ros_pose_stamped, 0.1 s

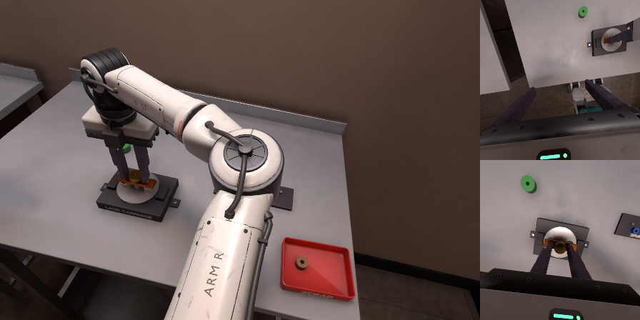R 495 9 967, 0 0 -100, 7 -100 0, 39. L 381 269 1147, 0 0 -100, 0 -100 0, 128. Base. Camera 126 -269 1470, 69 7 -72, 21 -97 10
right_pose: {position: {x: 0.4948, y: 0.0086, z: 0.9670}, orientation: {x: 0.999, y: 0.033, z: -0.001, w: 0.002}}
right_gripper: {position: 0.0389}
left_pose: {position: {x: 0.3811, y: 0.2692, z: 1.1466}, orientation: {x: 1.000, y: 0.001, z: 0.000, w: 0.000}}
left_gripper: {position: 0.1280}
base: {forward: 0.0000, left: 0.0000, turn_left: 0.000}

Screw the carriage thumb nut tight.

right_pose: {position: {x: 0.4950, y: 0.0084, z: 0.9673}, orientation: {x: 0.965, y: 0.264, z: -0.001, w: 0.001}}
left_pose: {position: {x: 0.3812, y: 0.2692, z: 1.1466}, orientation: {x: 1.000, y: 0.001, z: 0.000, w: 0.000}}
base: {forward: -0.0002, left: 0.0000, turn_left: 0.000}
